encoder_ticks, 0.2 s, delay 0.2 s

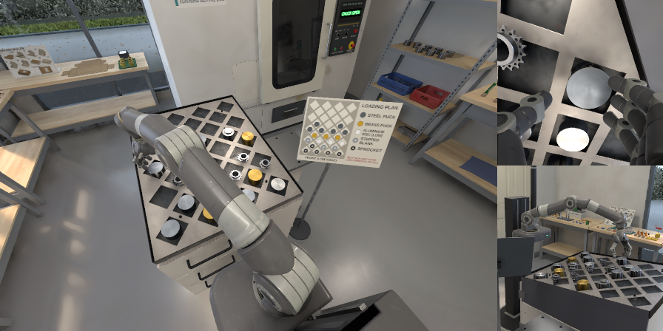R joints -19 59 1 49 -25 76 -60, 789 250 118, 13 0 -99, 50 86 6, 85, tips 0 -53 176, 30 47 178, 0 56 179, -30 48 178. Torso joints 827. Base. Head -27 48. Camera 10 122 797, 60 -31 -74, -45 -89 0
1826,2721,2055,2609,1766,2916,1365,85,0,-53,176,30,47,178,0,56,179,-30,48,178,827,0,0,2048,1740,2591

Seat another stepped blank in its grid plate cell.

1908,2674,2064,2683,1780,2884,1300,98,0,-63,176,30,59,178,0,60,178,-30,60,178,827,0,0,2048,1741,2591
